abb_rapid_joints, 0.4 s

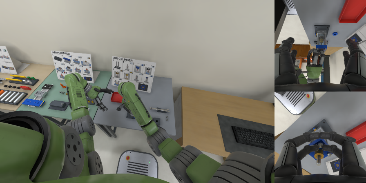R joints -43 17 15 84 112 158 100, 420 116 154, 0 0 -100, 58 82 1, 0, tips 18 -6 130, 18 5 130, -18 12 132, -18 -11 132. L joints 34 -12 77 34 142 165 -96, 449 281 201, 0 -65 -76, 100 0 0, 126, tips 18 74 147, 18 -74 147, -18 -74 147, -18 74 147. Torso joints 818. Base. Camera 105 13 835, 58 8 -81, 14 -99 0
T_ROB_R: MoveAbsJ [-42.7,17.2,15.1,84.4,111.5,157.6,99.6], vmax, fine, tool0;
T_ROB_R: g_MoveTo 0.0;
T_ROB_R: Set_thumb [18.4,-6.1,129.9];
T_ROB_R: Set_index [18.4,5.1,130.0];
T_ROB_R: Set_middle [-18.4,11.8,131.7];
T_ROB_R: Set_ring [-18.4,-11.5,131.6];
T_ROB_L: MoveAbsJ [33.5,-11.5,77.0,33.7,142.2,165.1,-96.4], vmax, fine, tool0;
T_ROB_L: g_MoveTo 126.1;
T_ROB_L: Set_thumb [18.4,74.0,146.6];
T_ROB_L: Set_index [18.4,-74.1,146.5];
T_ROB_L: Set_middle [-18.4,-74.1,146.5];
T_ROB_L: Set_ring [-18.4,74.1,146.5];
Set_torso [817.9];
Set_base [0.0,0.0,0.0];

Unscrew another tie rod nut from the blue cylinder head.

T_ROB_R: MoveAbsJ [-42.4,13.1,21.4,81.6,113.1,155.9,80.4], vmax, fine, tool0;
T_ROB_R: Set_thumb [18.4,1.9,124.8];
T_ROB_R: Set_index [18.4,-7.9,120.9];
T_ROB_R: Set_middle [-18.4,-6.2,120.6];
T_ROB_R: Set_ring [-18.4,6.5,120.5];
T_ROB_L: MoveAbsJ [33.5,-11.4,76.9,33.6,142.2,165.1,-96.4], vmax, fine, tool0;
